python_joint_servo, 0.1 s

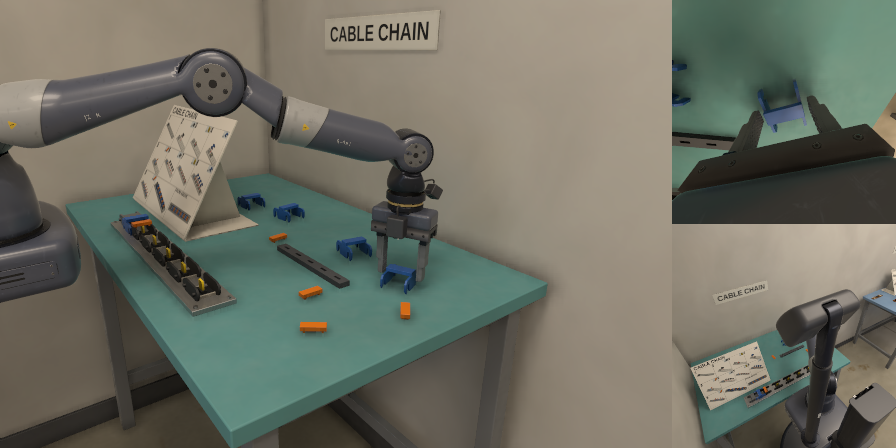R joints 27 86 19 0 76 -51, 662 -309 31, -1 0 -100, 40 -92 -1, 66. Torso joints 538. Base. Camera 64 -901 414, 57 75 -33, 80 -60 1
arm.servo_j([0.475, 1.494, 0.335, 0.000, 1.321, -0.886])
arm.gripper.move(0.066)
torso.move(0.538)
base.move(0.000, 0.000, 0.000)

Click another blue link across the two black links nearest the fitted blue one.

arm.servo_j([0.475, 1.505, 0.331, 0.000, 1.313, -0.886])
